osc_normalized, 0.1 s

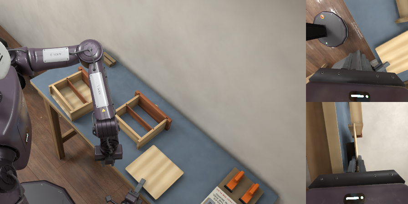R 571 -101 34, 62 78 0, 0 -1 100, 6. L 422 -33 115, 0 0 -100, 100 -3 0, 28. Base. Camera 338 -660 1367, 21 59 -78, 98 -17 13

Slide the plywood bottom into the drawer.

[0.000, 0.000, 0.000, 0.000, 0.000, 0.000, 1.00, 0.000, 0.000, 0.000, 0.000, 0.000, 0.000, 0.49, 0.000, 0.000, 0.000]
